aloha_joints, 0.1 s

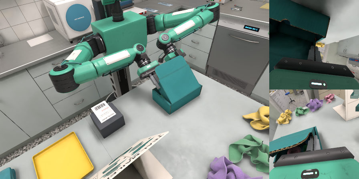R joints 102 34 -95 130 -139 92 105, 574 -94 115, 85 -2 -52, -9 -99 -10, 2. L joints 107 33 -100 130 -138 90 109, 573 92 114, 85 2 -52, -9 99 -11, 2. Torso joints 485. Camera 997 -460 625, -64 35 -68, 55 83 -10
[1.868, 0.583, -1.753, 2.271, -2.406, 1.569, 1.894, 0.02, 1.785, 0.598, -1.665, 2.269, -2.433, 1.613, 1.828, 0.02, 0.485]

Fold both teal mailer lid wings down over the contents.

[1.848, 0.566, -1.816, 2.308, -2.554, 1.614, 1.970, 0.00, 1.755, 0.591, -1.717, 2.308, -2.582, 1.647, 1.889, 0.00, 0.486]
